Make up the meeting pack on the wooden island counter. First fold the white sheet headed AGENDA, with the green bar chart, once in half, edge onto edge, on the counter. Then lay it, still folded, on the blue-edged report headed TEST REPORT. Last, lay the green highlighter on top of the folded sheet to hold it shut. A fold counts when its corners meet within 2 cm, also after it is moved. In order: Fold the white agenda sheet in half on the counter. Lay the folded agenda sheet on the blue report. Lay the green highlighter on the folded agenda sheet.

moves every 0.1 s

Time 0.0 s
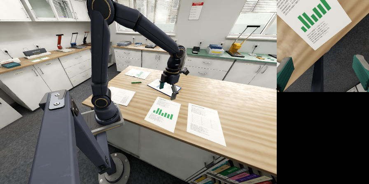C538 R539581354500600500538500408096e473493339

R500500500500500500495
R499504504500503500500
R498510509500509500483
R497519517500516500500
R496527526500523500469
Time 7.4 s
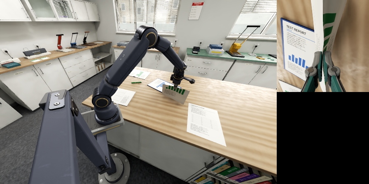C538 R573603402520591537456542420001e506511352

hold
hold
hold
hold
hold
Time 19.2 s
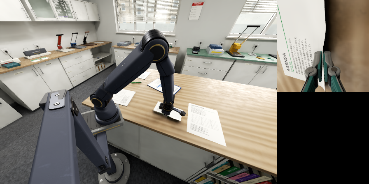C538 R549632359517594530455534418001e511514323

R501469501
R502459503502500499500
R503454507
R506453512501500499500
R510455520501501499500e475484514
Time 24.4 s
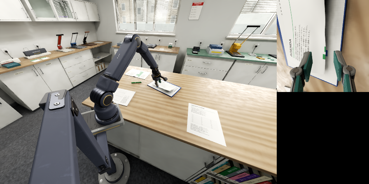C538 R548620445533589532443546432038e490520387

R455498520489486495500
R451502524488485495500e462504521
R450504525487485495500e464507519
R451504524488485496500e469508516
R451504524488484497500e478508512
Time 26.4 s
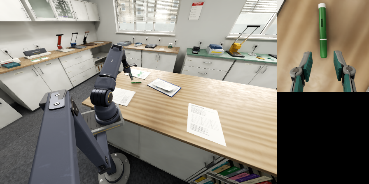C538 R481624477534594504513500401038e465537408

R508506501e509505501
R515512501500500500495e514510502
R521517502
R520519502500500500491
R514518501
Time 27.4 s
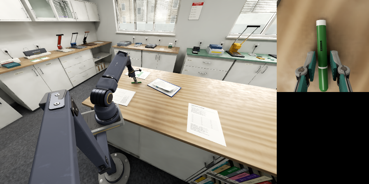C538 R493637478534594504512500401025e472547410

hold
R500500500500500500475
hold
hold
hold
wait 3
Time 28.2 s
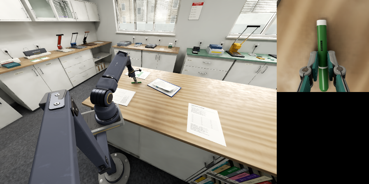C538 R493637478534594504512500401015e472547410

hold
hold
hold
R500496500
R500488500
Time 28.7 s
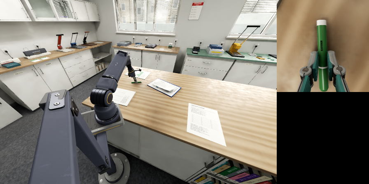C538 R493636478534594504512500401015e472546410

R500479500
R500470501
R500469500
R500475500
R500484500
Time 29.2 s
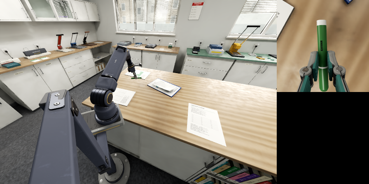C538 R493621478534594504512500401015e472539407

hold
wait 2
R500500500
R501500500
R508500498500498500500
R517500496500495500500
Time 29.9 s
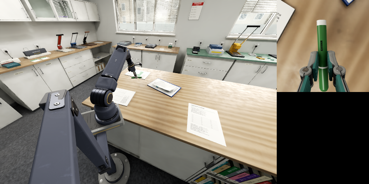C538 R494621478534594505514500401015e473538406

R529499493500493501500
R539499491500490501500
R548499489500488501500
R553499488499487501500e536499484
R555499488500486500500
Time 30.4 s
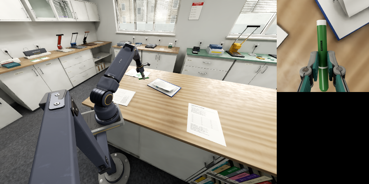C538 R516620472530595510533500406015e487535400

R556500488500486500500
R555499488500486500500
R555499488501486500500
R554499488501486499500
R554500487500486499500
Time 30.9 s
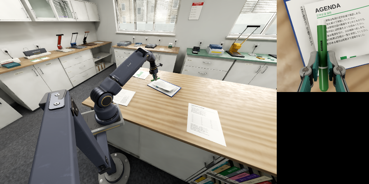C538 R547620466526595519557501418015e505540390

R553502488500486499500
R549505489501487498500
R534513492501491498500
R519520496501495499500
R507522499
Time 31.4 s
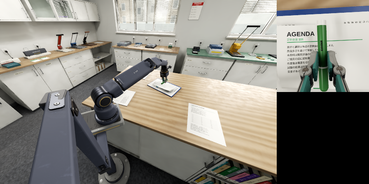C538 R569625460523594525572500430015e515554386

R502520500
R500518501
R499516500
R500509500
hold
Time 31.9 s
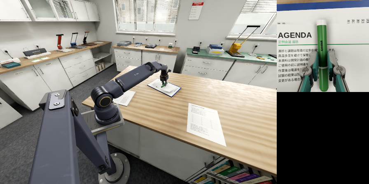C538 R570634460524594525572500430015e516559387

hold
hold
hold
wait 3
R499500500500500500517
hold
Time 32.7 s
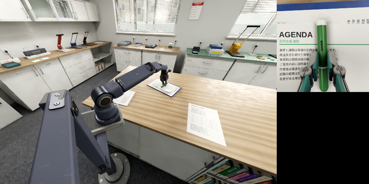C538 R569634460524594525572500430015e516559387

hold
hold
hold
hold
hold
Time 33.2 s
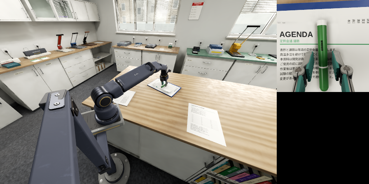C538 R569634460524594525572500430032e516559387

hold
R500499500
R499494498
R497487496
R495479494
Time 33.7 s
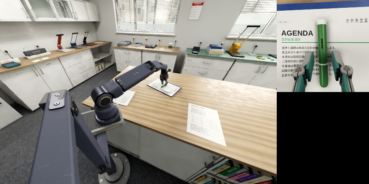C538 R569631460524594525572500431032e516555386

R492473491e501472487
R487471486e500464482
R481472482e496459480
R477474477
R475476473
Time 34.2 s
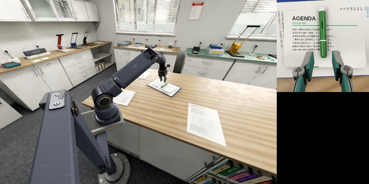C538 R560616451524594525572500431032e514534376

R476480474
R479483478
R484487484
R489492489
R495496494
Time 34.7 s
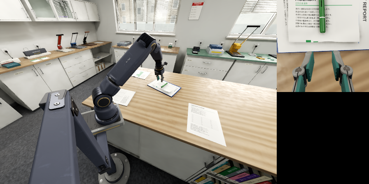C538 R550608440524594525572500430032e508519367

hold
hold
hold
hold
hold
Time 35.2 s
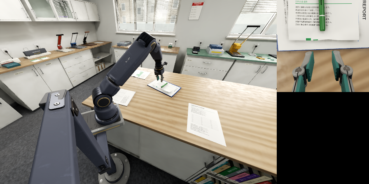C538 R550607440524594525572500430032e508519366

hold
hold
hold
hold
hold
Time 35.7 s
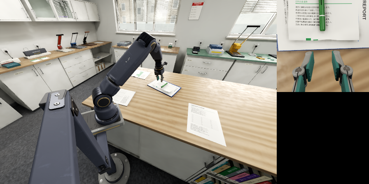C538 R550607440524594525572500430032e508519366

done
